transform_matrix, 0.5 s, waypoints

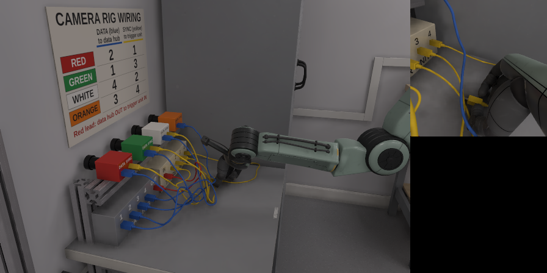R 684 177 3, 40 7 -91, 24 -97 3, 7, tips 22 37 129, 24 76 130, 8 52 89, -13 48 80. Camera 197 963 512, 53 -77 -36, -83 -56 0
matrix: 0.884 0.243 0.401 0.684 0.234 -0.970 0.071 0.177 0.406 0.031 -0.914 0.003; gripper: 0.007; thumb: 0.022 0.037 0.129; index: 0.024 0.076 0.130; middle: 0.008 0.052 0.089; ring: -0.013 0.048 0.080

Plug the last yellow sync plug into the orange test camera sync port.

matrix: 0.885 0.241 0.399 0.683 0.233 -0.970 0.068 0.177 0.403 0.033 -0.915 -0.001; thumb: 0.022 0.038 0.129; index: 0.023 0.074 0.130; ring: -0.013 0.048 0.079
